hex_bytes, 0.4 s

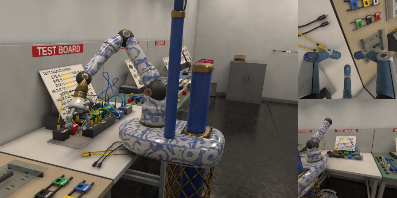R -324 447 1123, -8 85 -52, -92 -27 -30, 36, tips 0 -26 133, 22 13 133, -23 13 133. Base. Camera 597, 1 25 97, 100 -5 0

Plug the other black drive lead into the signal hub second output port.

8018007F8808805807BF280080080080080080080080080059774C7FA
